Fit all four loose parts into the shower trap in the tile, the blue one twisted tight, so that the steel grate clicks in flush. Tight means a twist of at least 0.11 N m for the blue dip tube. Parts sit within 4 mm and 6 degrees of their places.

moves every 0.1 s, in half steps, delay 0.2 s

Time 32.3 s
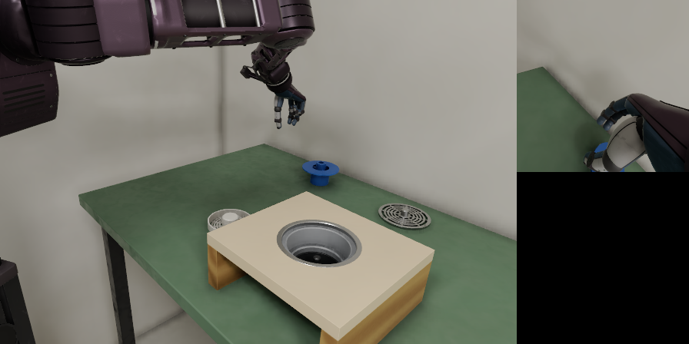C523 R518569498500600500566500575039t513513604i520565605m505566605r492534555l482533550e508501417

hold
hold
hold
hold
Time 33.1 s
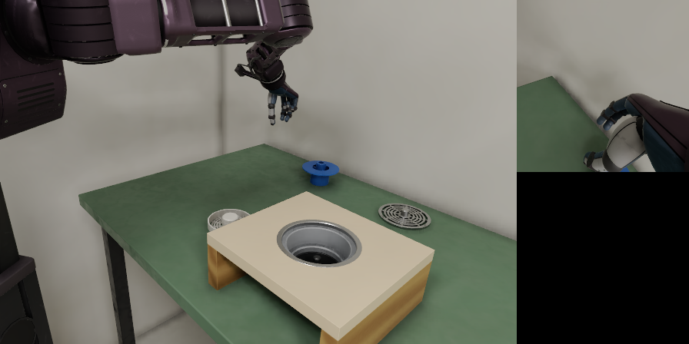C523 R515569504500600501563500578039t513513604i520565605m505566605r492534555l482533550e509501422

R547506466500506500500
R567508453500510500500
R572508450500510500500
R572510448500512500500
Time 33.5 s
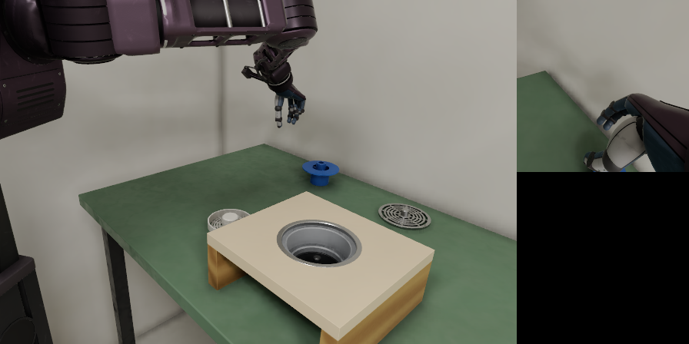C523 R521570500500600500565500576039t513513604i520565605m505566605r492534555l482533550e511502419

R570514449500512500500
R563522456500512498500
R552530463500510498500
R534534475
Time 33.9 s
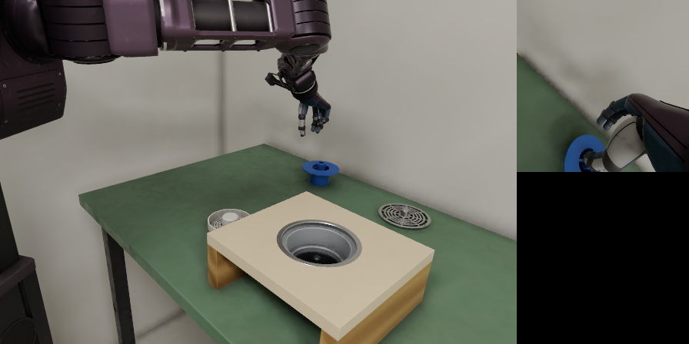C523 R536573490500600500571500570039t513513604i520565605m505566605r492534555l482533550e515503411

R518534484500504500500
R505522493
hold
R498500498
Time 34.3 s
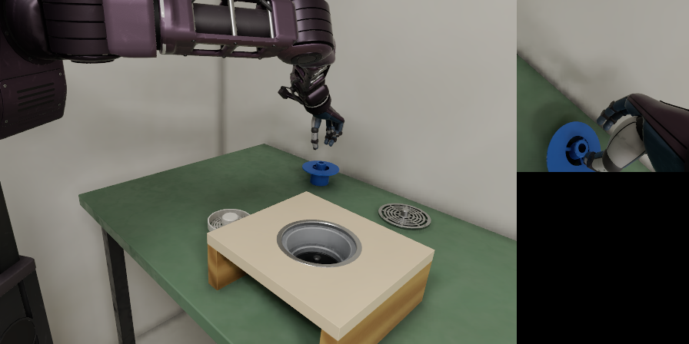C523 R543580485500600500574500567039t513513604i520565605m505566605r492534555l482533550e516507408

hold
hold
R499516496
R497536493
R497544493
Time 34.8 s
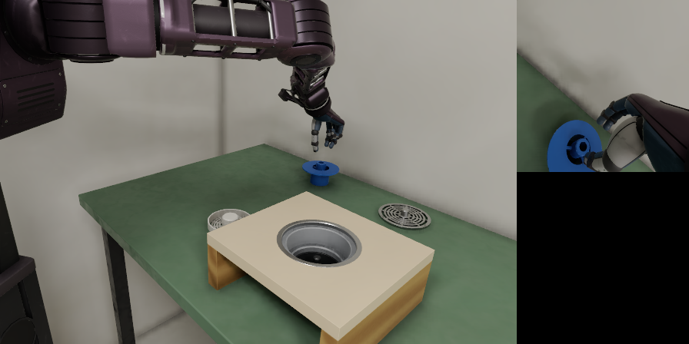C523 R543580485500600500574500567039t513513604i520565605m505566605r492534555l482533550e516507409

R499540496
R499532496
R497524495
hold
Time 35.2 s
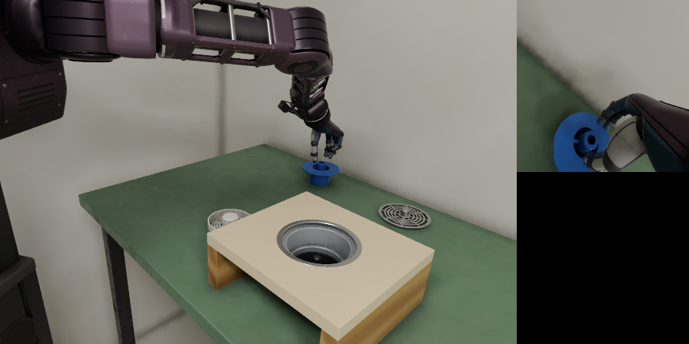C523 R543588484500600500574500567039t513513604i520565605m505566605r492534555l482533550e515511410

R496504497
hold
hold
hold
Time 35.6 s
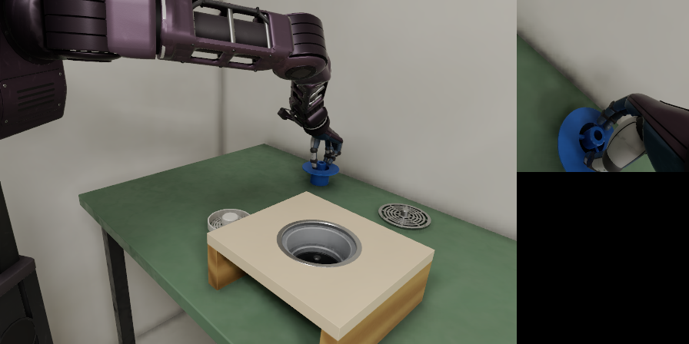C523 R543592484500600500574500567039t513513604i520565605m505566605r492534555l482533550e514513411

Rt500505500i500495500m500495500
hold
Rt500505500m500495500
Rt500504500i500495500m500495500
Rt500504500m500495500
Rt500504500i500495500m500495500
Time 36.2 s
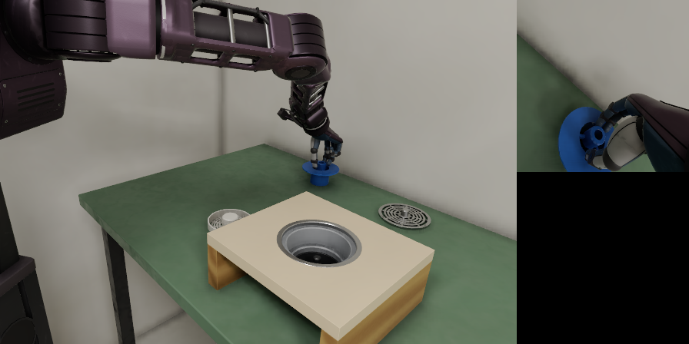C523 R543592484500600500574500567031t513517605i520561605m505561605r492534555l482533550e514513411

Rt500504500i500495500m500495500
Rt500504500i500495500m500495500
Rt500501500i500499500m500499500
Rt500507498i499498499m500498499l500500499
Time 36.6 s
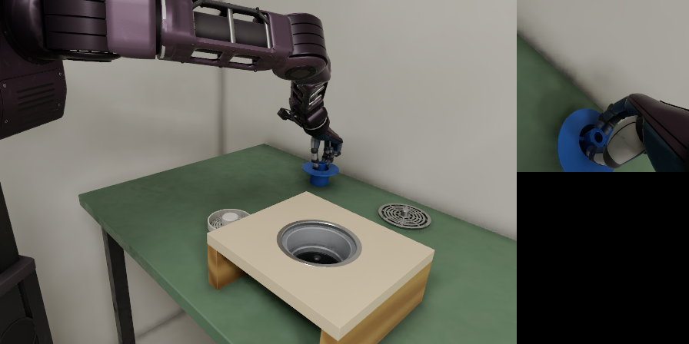C523 R543592484500600500574500567022t513521605i520556605m505556605r492534555l482533550e514513411

Rt501513496i499496498m500496497r500500498l500500498
Rt501516495i499493498m500493497
Rr500500498l501500498
R498496500i499492498r500500498l501500498
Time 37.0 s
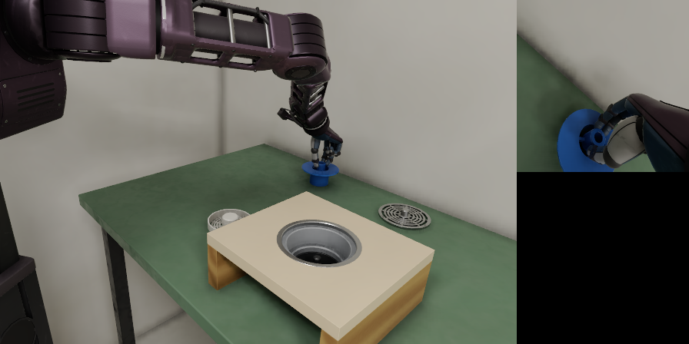C523 R543592484500600500574500567020t513522604i520555605m505555605r492534555l482533549e514513411

Rr500500498
R498494500m499492497r500500498l500500498
R498482500
R496462499r499500498l500500498e505476491
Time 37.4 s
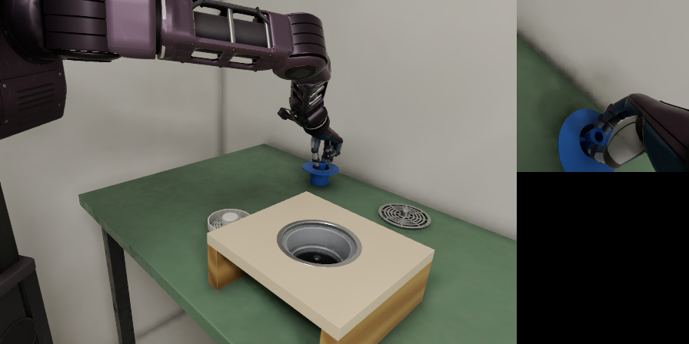C523 R543592484500600500574500567019t513523604i520555605m506555605r492534552l483533547e514513411

R497438490500502500500e514464476
R497418475e520456456
R494412455500504500500r500501498l500501498
R492416432500506500500
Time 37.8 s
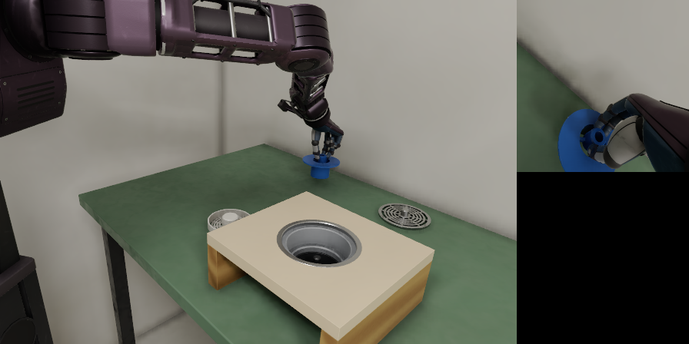C523 R543585484500600501575500567018t513523604i520555605m505554605r492534550l482533545e516508409

R484432415500510500500
R481446404500514500500
R478458398500516500500r500501499l500501500
R479468392498520502500
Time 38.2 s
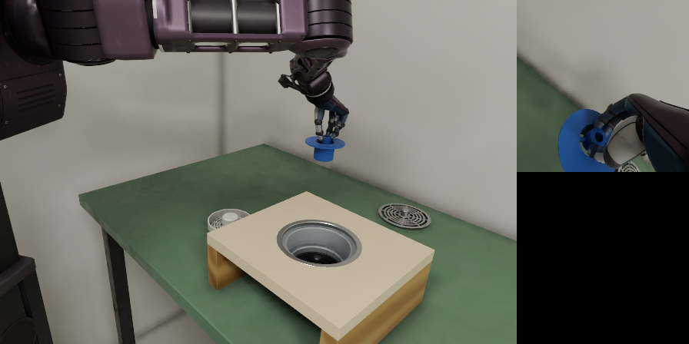C523 R542569471501600501577499563018t513523604i520555605m505554605r492535548l482534543e520502392

R478476388498524502500
R477482390498528500500
R477488390498532500500
R476494387498536502500
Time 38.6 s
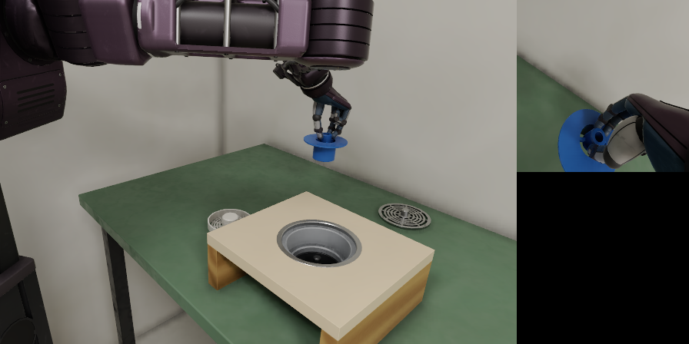C523 R538562450500600501585499552018t513523604i520555605m505554605r492536547l482535543e521504370

R478496398500536502500e477498422
R484496413498532500500
R488496426498530500500
R488498426498532500500
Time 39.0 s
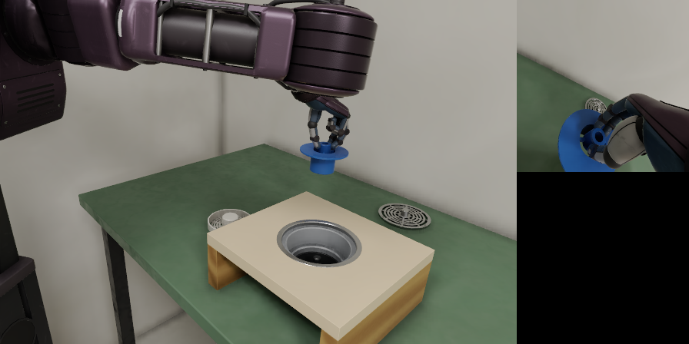C523 R533560428500600501595499531018t513523604i520555605m505554605r492536547l482535543e516508352

R484504413498538502500e477428462
R482508400498542500500e471426462
R481506392500546500500e465426461
R481506392500546500500e463426464
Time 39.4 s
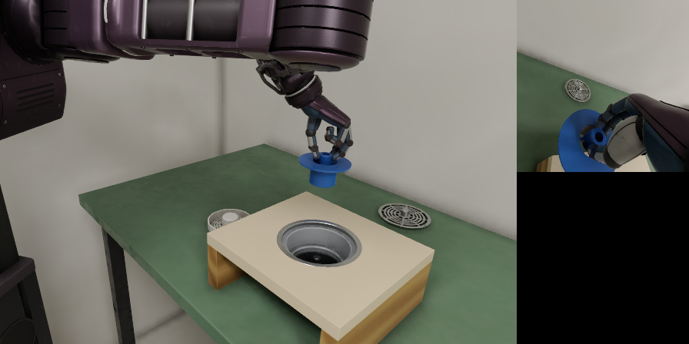C523 R531560412500600501600499508018t513523604i520555605m505554605r492536547l482535543e512498343

R479510392498544502500e463422476
R478518400498542502500e471430494
R480530416498536500500e484448510
R484540439498528500500e505474523
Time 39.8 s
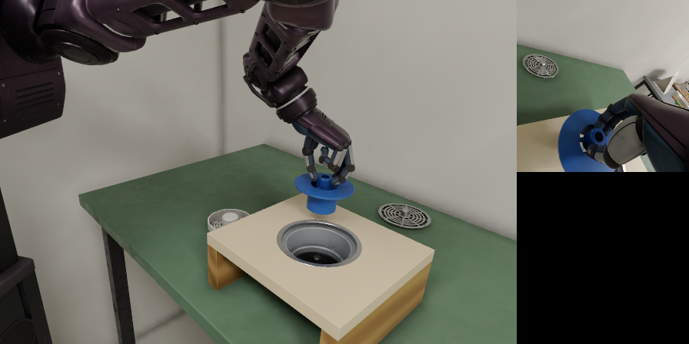C523 R527562390501600501597499477018t513523604i520555605m505554605r492536547l482535543e505482337

R491544466498522500500e521498533
R496536485500516500500e524508530
R496522497e516508518
hold
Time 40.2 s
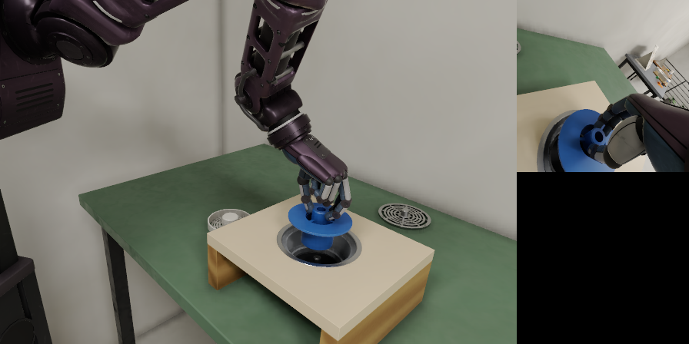C523 R524569376501600500590499457018t513523604i520555605m505554605r492536547l482535543e504476340

hold
Rt502513497i498491498
hold
hold
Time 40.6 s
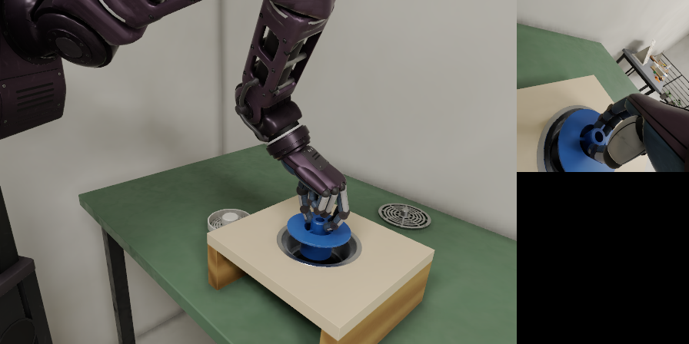C523 R524572375501600500589499454018t513523604i520555605m505554605r492536547l482535543e506477343

hold
R499500504i499492497m500495498
hold
hold
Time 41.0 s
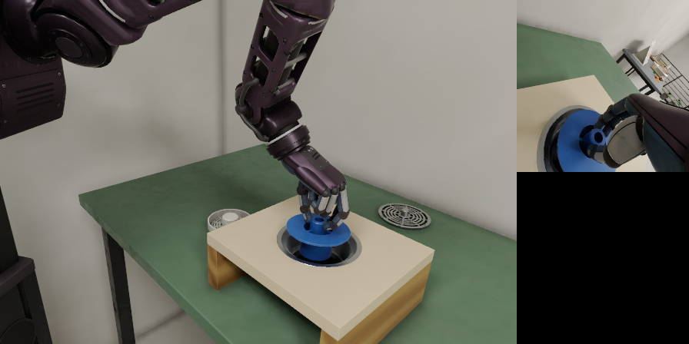C523 R524572376501600500589499454018t513522604i520554606m505553605r492536547l482535543e506477342

hold
R500510500
R500522500
R502534502t501515496
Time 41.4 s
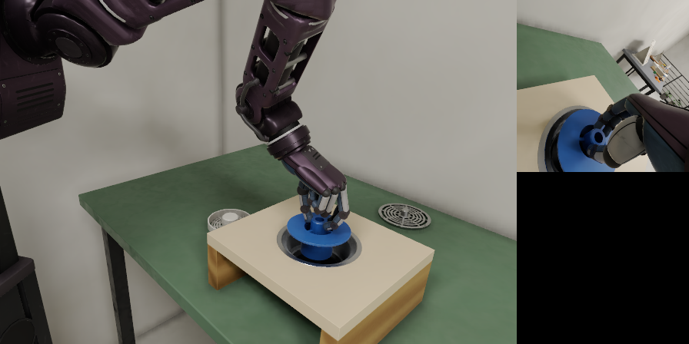C523 R524572376501600500589499454018t513523604i520554605m505553605r492536547l482535543e506477343

R502540502
R501544504
R499542504
R500536502
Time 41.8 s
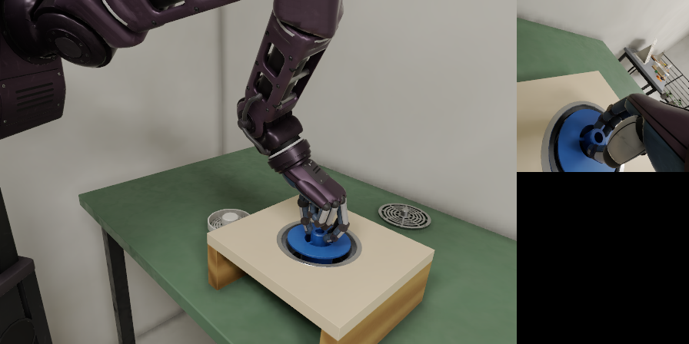C523 R525578376501600500589499454018t513523604i520554605m505554605r492536547l482535543e510481345

R498528500
R498516502
R500506502
hold
